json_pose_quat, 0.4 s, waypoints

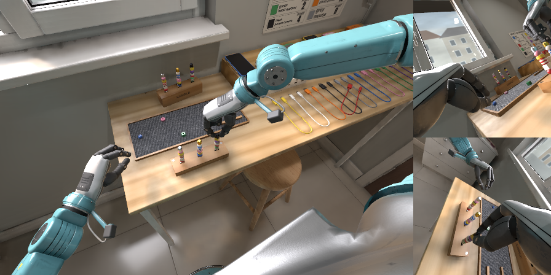R 439 -224 101, 0 -1 -100, 51 86 -1, 0, tips 15 37 124, 16 59 125, 7 45 62. L 519 22 55, 50 -64 -59, -54 30 -78, 2, tips 15 -38 124, 21 -55 125, 4 -56 125. Base. Camera 165 -36 525, 52 -29 -80, -49 -87 0
{"right": {"position": [0.439, -0.224, 0.101], "rotation": [0.002, 0.262, 0.965, -0.006], "gripper": 0.000, "thumb": [0.015, 0.037, 0.124], "index": [0.016, 0.059, 0.125], "middle": [0.007, 0.045, 0.062]}, "left": {"position": [0.519, 0.022, 0.055], "rotation": [0.093, -0.389, 0.801, -0.444], "gripper": 0.002, "thumb": [0.015, -0.038, 0.124], "index": [0.021, -0.055, 0.125], "middle": [0.004, -0.056, 0.125]}, "base": [0.000, 0.000, 0.000]}

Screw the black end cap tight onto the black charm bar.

{"right": {"position": [0.438, -0.224, 0.102], "rotation": [0.001, 0.412, 0.911, -0.007], "thumb": [0.016, 0.043, 0.122], "index": [0.017, 0.052, 0.123], "middle": [0.007, 0.045, 0.063]}, "left": {"position": [0.519, 0.021, 0.055], "index": [0.021, -0.056, 0.125]}}
